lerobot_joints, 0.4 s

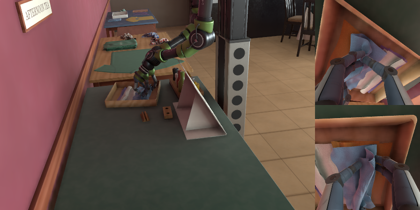R joints -15 -19 87 -27 -32 -139, 366 -175 29, 2 0 -100, -99 13 -2, 27, tips 0 -23 146, 12 22 147, -12 22 147. L joints -44 -1 73 -46 -50 -95, 428 -22 54, 12 -10 -99, 96 26 9, 0, tips 0 -3 142, 12 -14 146, -12 -16 144. Torso joints 840. Base. Camera 467 1622 743, -7 -90 -42, -99 11 -7
{"right_j1.pos": -14.6, "right_j2.pos": -18.7, "right_j3.pos": 86.6, "right_j4.pos": -27.4, "right_j5.pos": -31.9, "right_j6.pos": -139.0, "right_grip.pos": 21, "right_thumb_x.pos": 0.0, "right_thumb_y.pos": -22.6, "right_thumb_z.pos": 145.6, "right_index_x.pos": 11.5, "right_index_y.pos": 21.6, "right_index_z.pos": 146.9, "right_middle_x.pos": -11.5, "right_middle_y.pos": 21.5, "right_middle_z.pos": 146.9, "left_j1.pos": -43.5, "left_j2.pos": -0.9, "left_j3.pos": 73.4, "left_j4.pos": -46.5, "left_j5.pos": -50.0, "left_j6.pos": -95.3, "left_grip.pos": 0, "left_thumb_x.pos": 0.0, "left_thumb_y.pos": -2.5, "left_thumb_z.pos": 142.3, "left_index_x.pos": 11.5, "left_index_y.pos": -13.6, "left_index_z.pos": 146.2, "left_middle_x.pos": -11.5, "left_middle_y.pos": -15.6, "left_middle_z.pos": 143.9, "t1.pos": 840.3, "forward.pos": 0.0, "left.pos": 0.0, "turn_left.pos": 0.0}

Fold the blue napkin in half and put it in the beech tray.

{"right_j1.pos": -15.7, "right_j2.pos": -17.4, "right_j3.pos": 85.7, "right_j4.pos": -34.8, "right_j5.pos": -37.3, "right_j6.pos": -125.0, "right_grip.pos": 30, "right_thumb_x.pos": 0.0, "right_thumb_y.pos": -28.4, "right_thumb_z.pos": 145.6, "right_index_x.pos": 11.5, "right_index_y.pos": 27.3, "right_index_z.pos": 147.0, "right_middle_x.pos": -11.5, "right_middle_y.pos": 26.8, "right_middle_z.pos": 146.9, "left_j1.pos": -43.5, "left_j2.pos": -0.9, "left_j3.pos": 73.4, "left_j4.pos": -46.5, "left_j5.pos": -50.0, "left_j6.pos": -95.3, "left_grip.pos": 0, "left_thumb_x.pos": 0.0, "left_thumb_y.pos": -14.3, "left_thumb_z.pos": 134.9, "left_index_x.pos": 11.5, "left_index_y.pos": 0.5, "left_index_z.pos": 140.8, "left_middle_x.pos": -11.5, "left_middle_y.pos": -10.3, "left_middle_z.pos": 142.1, "t1.pos": 840.3, "forward.pos": 0.0, "left.pos": 0.0, "turn_left.pos": 0.0}
